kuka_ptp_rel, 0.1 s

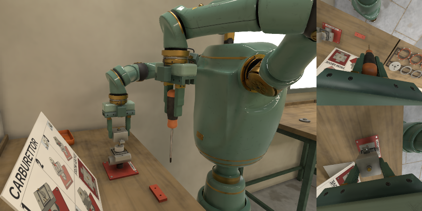R joints 89 8 -87 79 119 -110 6, 488 6 148, 0 0 -100, -98 -18 0, 55. L joints 144 58 -123 123 148 -104 110, 369 264 302, 0 0 -100, -34 94 0, 29. Torso joints 370. Base. Camera 554 780 444, -26 -94 -23, -96 26 3

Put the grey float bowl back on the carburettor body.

R: PTP_REL {A1 -0.29, A2 0.03, A3 -0.04, A4 -0.06, A5 -0.37, A6 0.20, A7 -0.19}
R: GRIP(48.6)
L: GRIP(0.0)
